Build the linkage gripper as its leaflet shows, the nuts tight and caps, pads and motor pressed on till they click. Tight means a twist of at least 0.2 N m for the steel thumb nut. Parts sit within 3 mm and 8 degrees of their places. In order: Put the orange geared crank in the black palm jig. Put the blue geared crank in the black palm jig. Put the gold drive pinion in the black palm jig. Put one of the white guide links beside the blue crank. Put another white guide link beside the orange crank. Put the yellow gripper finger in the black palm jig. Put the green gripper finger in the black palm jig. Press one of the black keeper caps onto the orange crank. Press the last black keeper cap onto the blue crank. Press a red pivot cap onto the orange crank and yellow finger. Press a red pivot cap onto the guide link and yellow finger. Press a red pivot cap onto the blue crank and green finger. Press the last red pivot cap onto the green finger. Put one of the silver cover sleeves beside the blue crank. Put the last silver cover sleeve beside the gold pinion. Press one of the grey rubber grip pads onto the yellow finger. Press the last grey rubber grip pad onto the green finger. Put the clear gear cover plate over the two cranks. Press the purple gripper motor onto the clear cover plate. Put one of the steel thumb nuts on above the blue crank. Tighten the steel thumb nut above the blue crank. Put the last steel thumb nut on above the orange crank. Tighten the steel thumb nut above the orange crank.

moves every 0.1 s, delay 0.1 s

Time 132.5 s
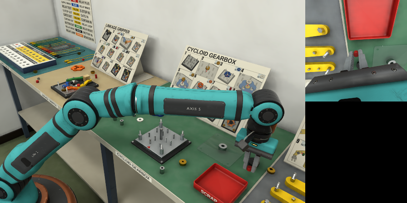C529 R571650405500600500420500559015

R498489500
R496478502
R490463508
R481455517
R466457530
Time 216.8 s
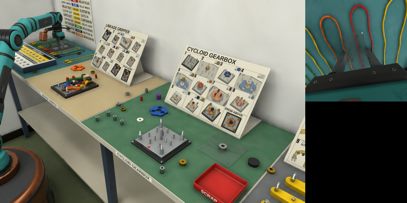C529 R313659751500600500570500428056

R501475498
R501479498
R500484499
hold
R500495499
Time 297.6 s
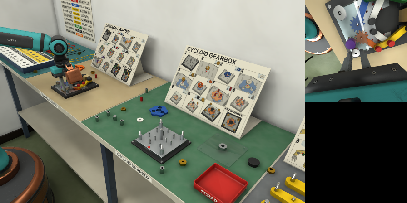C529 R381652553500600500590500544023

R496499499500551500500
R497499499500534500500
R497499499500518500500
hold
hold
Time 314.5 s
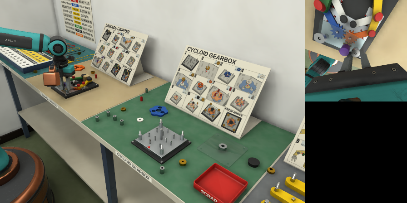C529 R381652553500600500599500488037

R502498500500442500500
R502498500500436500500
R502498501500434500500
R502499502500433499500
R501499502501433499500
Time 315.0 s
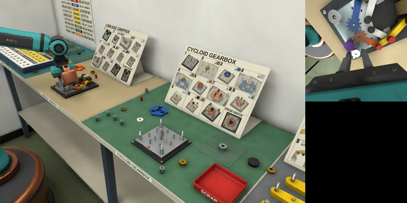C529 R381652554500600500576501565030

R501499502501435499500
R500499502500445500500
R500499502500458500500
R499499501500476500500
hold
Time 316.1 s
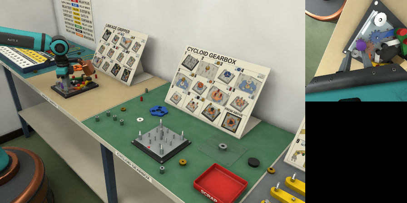C529 R382652555500600500502500600024

R499499498501544500500
R498499498501554500500
R498499497500558500500
R497499497500559500500
R497499498500554500500
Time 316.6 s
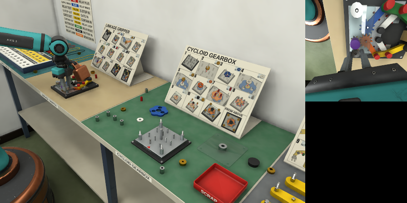C529 R382652554500600500567500575023

R497499498500543500500
R498499498499530500500
R498499498499517500500
hold
hold
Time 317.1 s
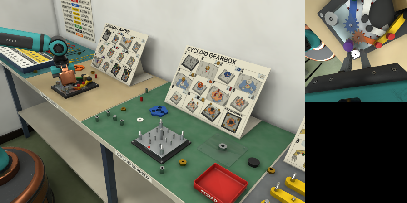C529 R381652554500600500591500541024

hold
hold
R498499499500509500500
R498499499500516500500
R498499499500516500500
hold
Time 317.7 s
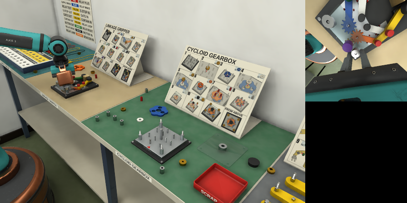C529 R381652553501600500596499529023

hold
hold
hold
R498498499500509500500
R497498499500516500500
R497498499500516500500
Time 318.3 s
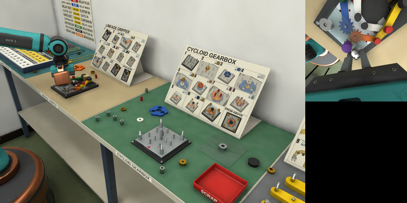C529 R381652553501600500598499519023

hold
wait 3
R499499500500500500500
hold
hold
hold
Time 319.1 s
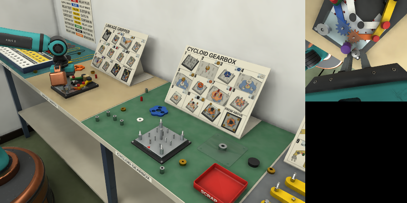C529 R381652553501600500599499512023

R499499499500500500515
R499499499500500500505
hold
hold
R499497500
R498493499500501500500
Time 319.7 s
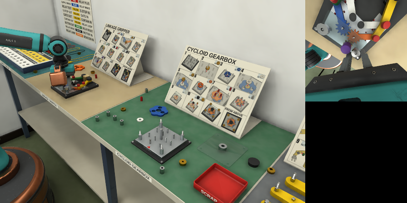C529 R381652553500600500599500512028

R498487499
R498480499
R499473499
R499465500
R499455500
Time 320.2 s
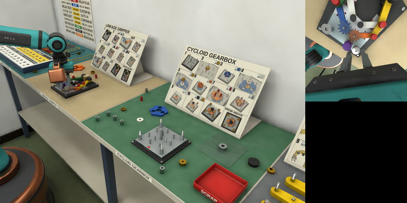C529 R381646553500600500599500511028

R499442501500498500500
R499434504500491500500
R499436511500478500500
R499446518500466501500
R499461523500458501500
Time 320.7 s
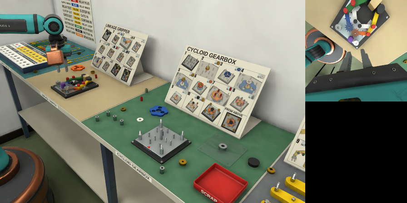C529 R381622555501600500597499524028

R500474524500455501500
R499484523501456500500
R499490521501459500500
R499493519501464500500
R500495517500468500500
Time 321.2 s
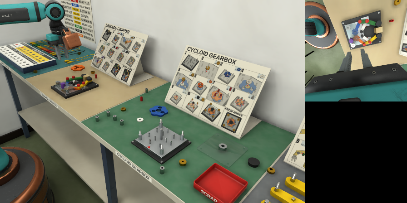C529 R381613565500600500565500576028

R500497515500472500500
R499497513501476500500
R499498510501480500500
R499498508501484500500
R499499506500488499500
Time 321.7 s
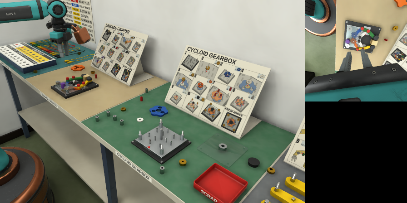C529 R381612571500600500533500594028

R499499504500492499500
R499499502
hold
hold
hold
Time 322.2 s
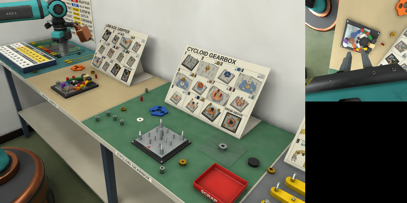C529 R381612572501600500524500597028

hold
hold
hold
hold
hold
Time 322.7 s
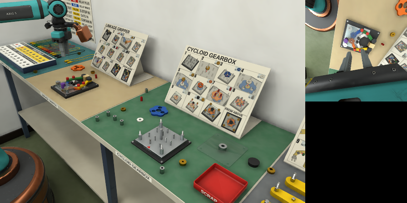C529 R381612572501600500524500597028

hold
hold
hold
hold
hold
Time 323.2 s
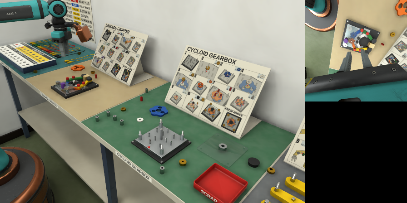C529 R381612572501600500524500597028

done
